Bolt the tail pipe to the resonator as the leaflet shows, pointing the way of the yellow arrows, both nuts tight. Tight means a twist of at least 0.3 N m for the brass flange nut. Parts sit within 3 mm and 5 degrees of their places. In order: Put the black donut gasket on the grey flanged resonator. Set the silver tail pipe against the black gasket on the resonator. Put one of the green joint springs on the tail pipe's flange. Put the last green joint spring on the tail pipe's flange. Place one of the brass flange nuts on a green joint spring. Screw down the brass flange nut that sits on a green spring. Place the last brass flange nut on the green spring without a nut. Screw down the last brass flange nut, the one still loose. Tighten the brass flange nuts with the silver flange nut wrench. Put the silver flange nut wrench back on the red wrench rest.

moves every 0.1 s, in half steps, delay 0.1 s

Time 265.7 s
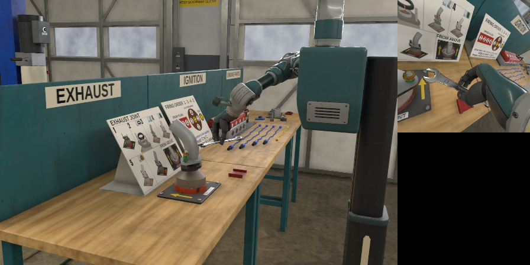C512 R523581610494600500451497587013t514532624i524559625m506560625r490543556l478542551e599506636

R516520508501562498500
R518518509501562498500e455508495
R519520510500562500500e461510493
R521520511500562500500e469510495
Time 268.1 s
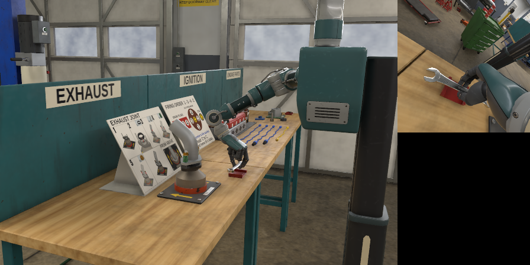C512 R545612627503600503590498457013t514532624i524559625m506559625r490543556l478542551e588523634

R499506497501500503500
hold
hold
hold
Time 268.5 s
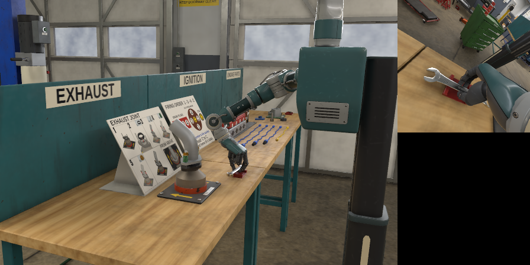C512 R545615627503600503590499457013t514532624i524559625m506559625r490543556l478542551e587525633

R501500498
R501504498
R502506496
R502506496
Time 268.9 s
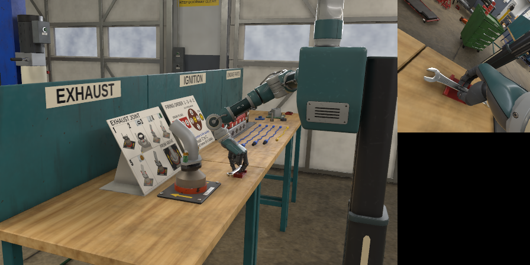C512 R545615627503600503590499457013t514532624i524559625m506559625r490543556l478542551e587525633

R502506496
R501506498
R501498498
hold
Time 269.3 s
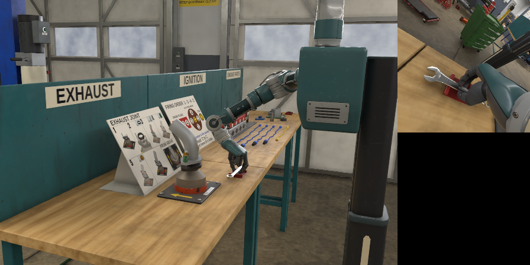C512 R545616627503600503590499457012t514532624i524559625m506559625r490543556l478542551e586525633

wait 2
R502498496
hold
Rt502515495i499493497m500493497
Rt500505499i500498499m500498499
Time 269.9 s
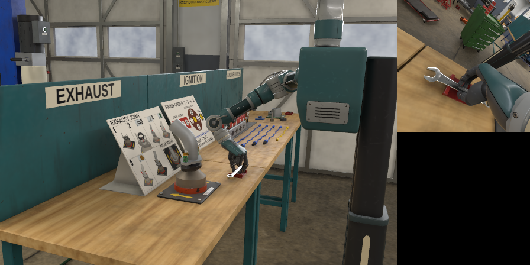C512 R545616627503600503590499457013t514532624i524559625m506559625r490543556l478542551e587525633

Rt500499500i500501500m500501500
Rt500499500i500501500
Rt500498500i500502500m500502500
Rt500498500i500502500m500502500
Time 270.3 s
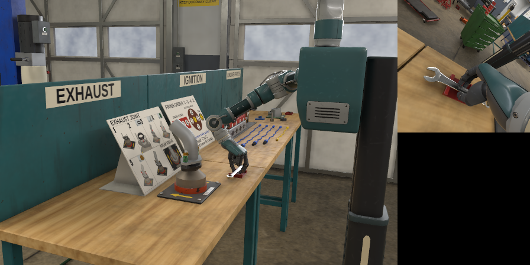C512 R545616626503600503590499457016t514529625i524560625m506561625r490543556l478542551e587525633

Rt500495500i500507500m500506500r500499501l500499501
Rt501490500i500512500m500511500r500497503
Rt501489500i500513500m500513500r500498506l501498505
Rr500499504l501499504
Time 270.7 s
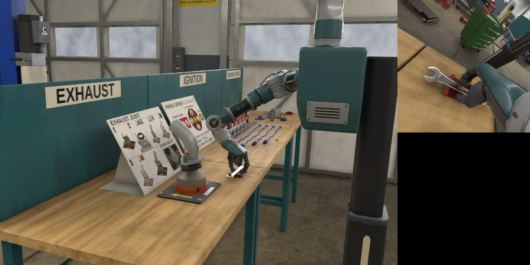C512 R545616627503600503590499457032t515523625i524569625m506569625r490541558l478541552e587525633

Rt500497500r500500503
Rr500500502l501499503
hold
Rr500500502l500499503
Rr500500502
Rr500500502
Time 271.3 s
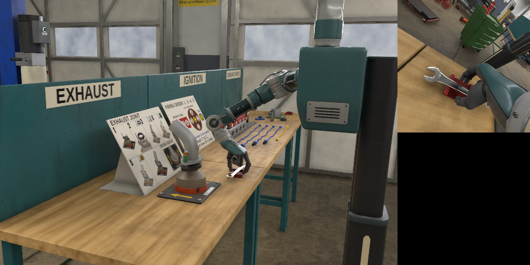C512 R545616626503600503590499457044t515518625i524576625m506576625r490540563l479539558e587525633

R503498499r500500502l500501501
hold
hold
hold
R499480497
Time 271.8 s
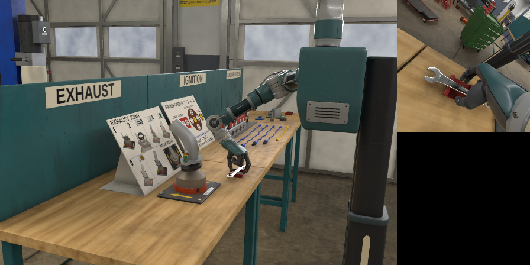C512 R545616627503600503590499457044t515518625i524576625m506576625r490540566l478539559e587525633

R499458497
R499436497
R500426496
R500412496
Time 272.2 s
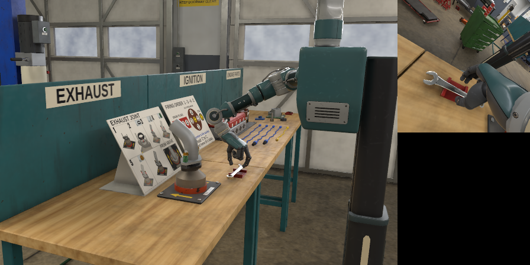C512 R545607627503600503590499457044t515518625i524576625m506576625r490540566l478539559e589522634

R501402498
R503398499
R503404499
R502424496
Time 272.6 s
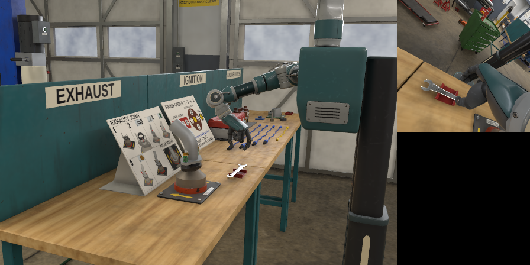C512 R545590627502600503590499457044t515518625i524576625m506576625r490540566l478539559e595516636

R501446498
R500472496
R501490498
hold
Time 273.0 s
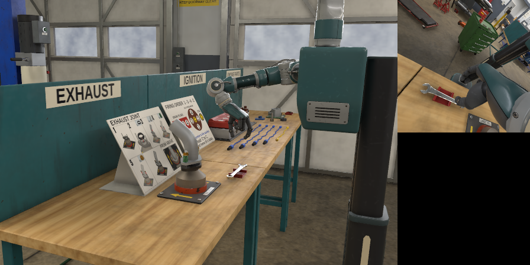C512 R545578627503600503590499457044t515518625i524576625m506576625r490540566l478539559e597513636

hold
hold
hold
hold
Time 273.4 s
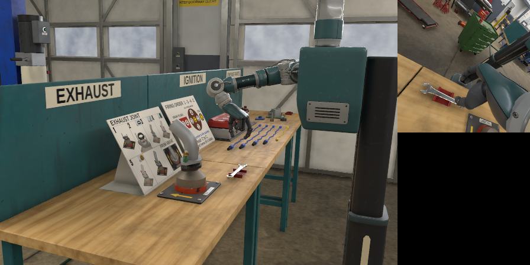C512 R545578627503600503590499457044t515518625i524576625m506576625r490540566l478539559e597513636

hold
hold
hold
hold
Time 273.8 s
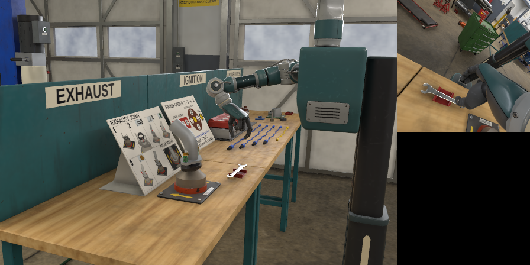C512 R545578627503600503590499457044t515518625i524576625m506576625r490540566l478539559e597513636

done
